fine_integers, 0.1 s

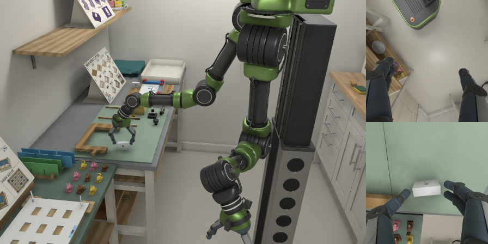R 631 -258 55, -2 0 -100, -99 -16 2, 67, tips 0 -43 146, 12 42 146, -12 41 146. L 137 487 168, 0 -6 -100, -78 62 -4, 126, tips 0 75 145, 12 -74 147, -12 -74 147. Base. Camera 252 1222 949, 5 -89 -46, -100 -7 3
63137,-25841,5474,23868,-20211,-156,6747,0,-4299,14551,1151,4167,14640,-1151,4150,14629,13712,48704,16776,13522,-28030,831,12610,0,7518,14543,1151,-7409,14653,-1152,-7408,14653,0,0,0

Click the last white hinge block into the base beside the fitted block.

63102,-25903,4822,23878,-20215,-127,6801,0,-4325,14551,1151,4131,14616,-1151,4120,14606,13713,48701,16777,13518,-28024,841,12610,0,7519,14542,1152,-7410,14652,-1151,-7410,14652,4,-8,0
